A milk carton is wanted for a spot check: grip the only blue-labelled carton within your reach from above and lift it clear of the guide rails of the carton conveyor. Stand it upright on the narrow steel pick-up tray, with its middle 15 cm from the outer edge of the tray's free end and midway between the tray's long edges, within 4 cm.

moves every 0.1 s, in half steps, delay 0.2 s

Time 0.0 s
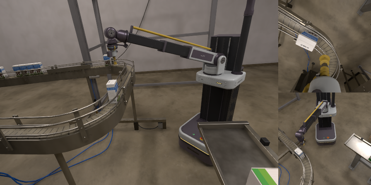C525 R456557490502600497564497423040e477518499

hold
R497504505
R490512510
R477528526
R466544539
R456562551
R450576559
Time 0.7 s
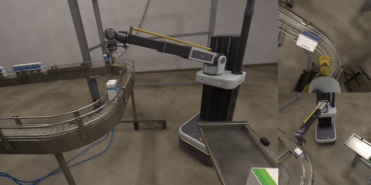C525 R453560493502600497564497423040e473522503

R450584559
R454586552
R466582539
R476574528
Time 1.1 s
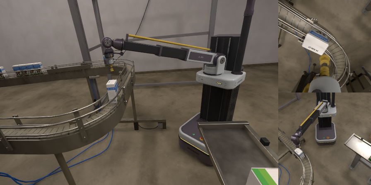C525 R445573503502600497564496423040e466533511

R486556518
R494538510
R498522502
hold
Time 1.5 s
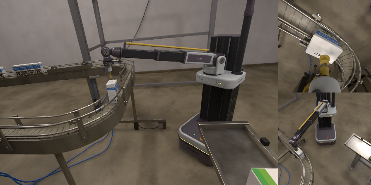C525 R439587509502600497564496423040e462546516

hold
hold
R502506502500500500460
R504514501
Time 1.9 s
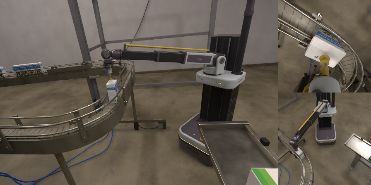C525 R439590509502600497564497423040e462548517

R502520502
R502520500
R500516500
R500510500
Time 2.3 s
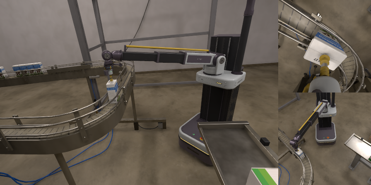C525 R440594509502600497564497423000e462551517

hold
hold
R500492500
R500474500
R500442500
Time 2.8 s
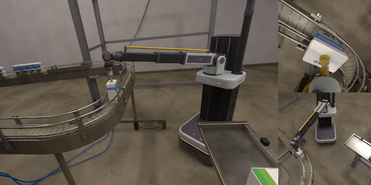C525 R440594509501600497564497423000e462552517

R502408502
R502378502
R504370499
R510368491
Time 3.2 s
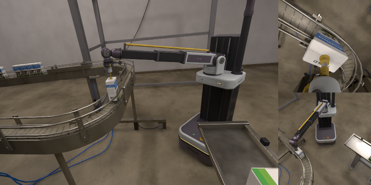C525 R440586509502600497564497423000e462544517

R524384480
R547414454
R570444431
R585476415
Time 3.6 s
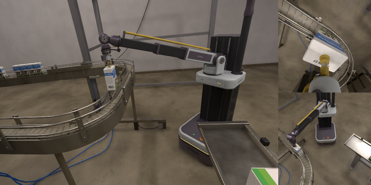C525 R442560507502600497564497423000e465520513

R589488414
R589494416
R589496416
R589498414
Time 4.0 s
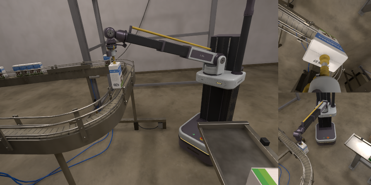C525 R458557491502600497564497423000e481518499

R591500413
R591502413
R592502417
R592504417
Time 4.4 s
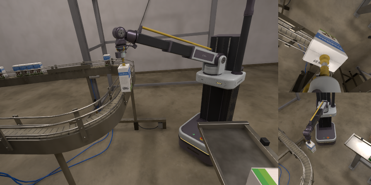C525 R476558474502600497564497423000e497520484

R592504417
R590506418
R591504422
R591506424
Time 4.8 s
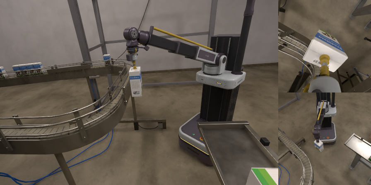C525 R494560458502600497564497423000e514522470

R593510421
R591512422
R592512419
R593512421
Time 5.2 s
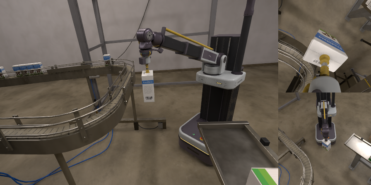C525 R509563445501600497564497423000e526524460

R595512421
R595514423
R596514425
R594514427
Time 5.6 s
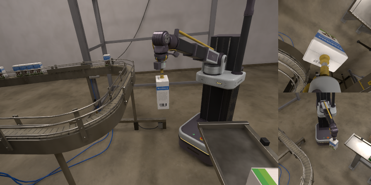C525 R527567429501600497564497423000e542528447

R592512428
R596512425
R595514423
R596512425
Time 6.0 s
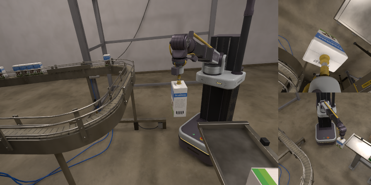C525 R546571414501600497564497423000e559532434

R596510429
R597506431
R599504430
R598506428
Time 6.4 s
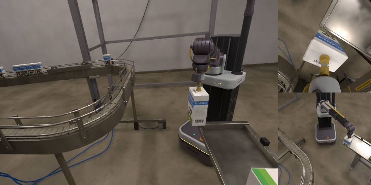C525 R565575399501600497564497423000e575535421

R596512429
R590524434
R583536442
R562546459
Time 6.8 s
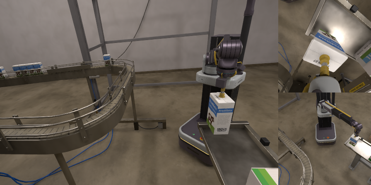C525 R586579384501600497564497423000e596539405

R538550477
R515542493
R504526501
R500510502
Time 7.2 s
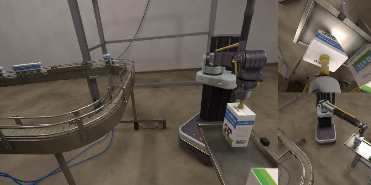C525 R597589376502600497564497423000e604548400

hold
hold
hold
hold
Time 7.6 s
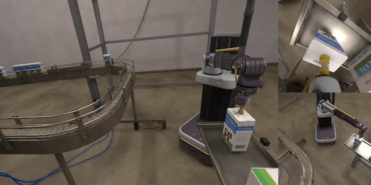C525 R597592376502600497564497423000e604550400

hold
R501490504
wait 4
R500496502
R502500502
R502504502
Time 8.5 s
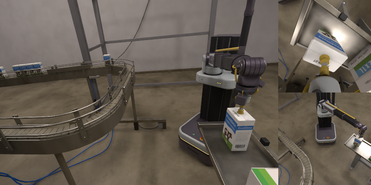C525 R597592376502600497564497423000e604550400

R500504502
R500506502
R500506502
R500506500
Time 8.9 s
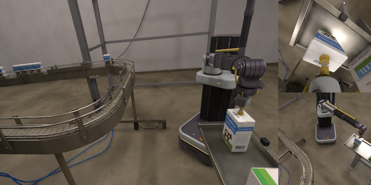C525 R598594376502600497564497423000e604552400

R500504500
R500504502
R500504502
R500510502
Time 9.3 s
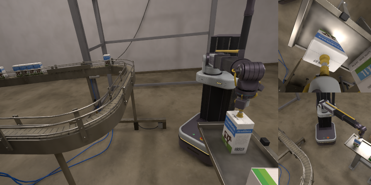C525 R598597376502600497564497423000e604554400

R500492500
hold
hold
hold
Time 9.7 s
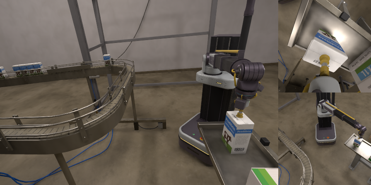C525 R598597376502600497564497423000e604554400

hold
hold
R500502502500500500530
R500504502
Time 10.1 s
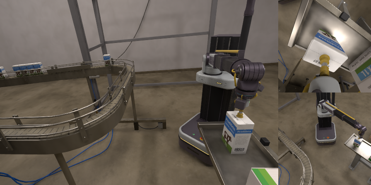C525 R598597376502600497564497423000e604554400

R500506502
R500508502
R500502502
R500494500
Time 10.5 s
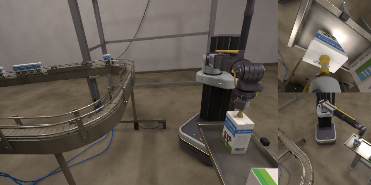C525 R598597376502600497564497423040e604555400

R500482500
R500470500
R500450500
R500432500
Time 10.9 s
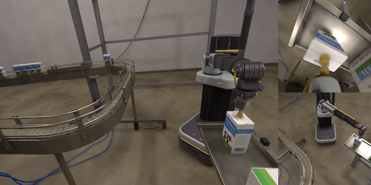C525 R598595377502600497564497423040e604554400

R500420500
R500420500
R500434500
R500452500
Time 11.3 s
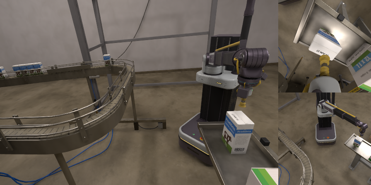C525 R598580377502600497564497423040e604540400

R500474502
hold
R500500500
hold
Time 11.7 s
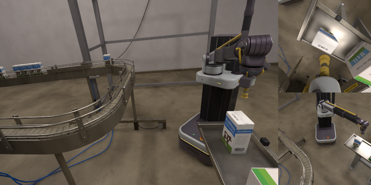C525 R598574377502600497564497423040e604534400

hold
hold
hold
R500502500
R500502498
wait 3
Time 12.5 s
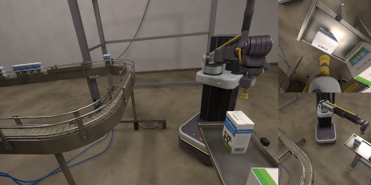C525 R598574376502600497564497423040e604535400

hold
hold
hold
hold
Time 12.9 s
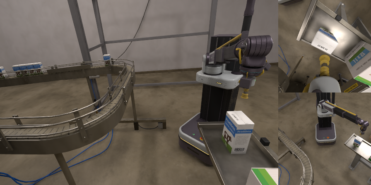C525 R598574376502600497564497423040e604535399

hold
hold
hold
hold
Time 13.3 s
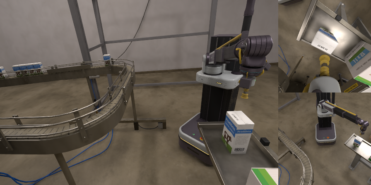C525 R598574376502600497564497423040e604535399

done
